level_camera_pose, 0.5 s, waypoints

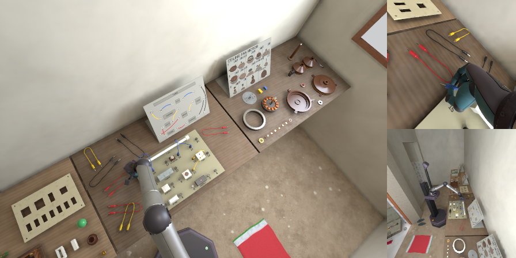R -244 1283 247, 8 97 -25, -83 20 52, 1, tips 18 34 106, 19 55 108, 7 45 64, -10 43 57, -22 42 52. Base. Camera 1323, 8 91 40, 100 -9 0
R439821312508597475417520552001t500500500i500500500m500500500r500500500l500500500 B500500500

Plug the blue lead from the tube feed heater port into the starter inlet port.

R441815311510598482415518550000t501507497i501494497r500500499
